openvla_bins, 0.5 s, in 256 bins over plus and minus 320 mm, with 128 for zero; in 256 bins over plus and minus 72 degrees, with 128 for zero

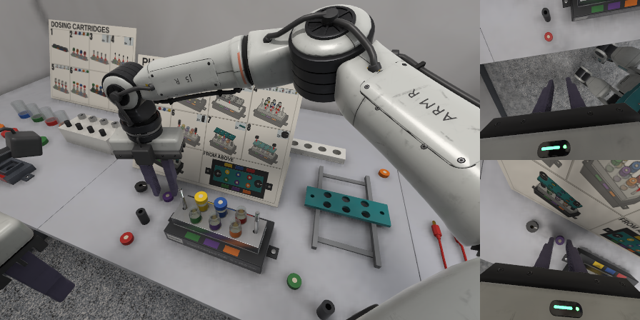R -179 71 536, 0 74 67, 100 0 0, 31. L -267 175 314, 0 73 68, 94 23 -26, 31. Base. Head -25 43. Camera 449, 0 -74 -68

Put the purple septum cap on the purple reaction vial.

128 134 133 129 128 128 81 128 128 128 128 128 128 63 128 128 128 128 128
